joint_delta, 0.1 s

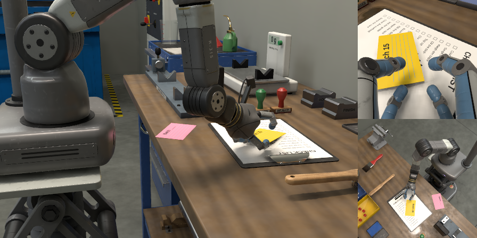R joints 17 51 123 -51 -56 141, 475 15 45, 74 45 -50, 6 -79 -61, 43, tips 0 -29 123, 27 0 123, 0 28 122, -28 0 123. Torso joints 305. Camera 84 -834 357, 21 93 -29, 97 -22 -1

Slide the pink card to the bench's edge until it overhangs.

R520431571488545505516t500492500i509500500m500508501r492500501
